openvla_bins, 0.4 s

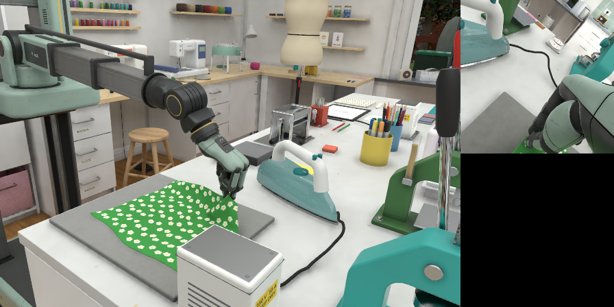R 1 93 808, -3 94 35, 87 20 -45, 0, tips 15 37 125, 18 50 125, 6 45 63, -10 43 55. Camera 450, 3 -94 -35

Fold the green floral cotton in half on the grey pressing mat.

102 140 88 148 160 121 1 128 128 128 128 128 128 128 128 128 128 128 128
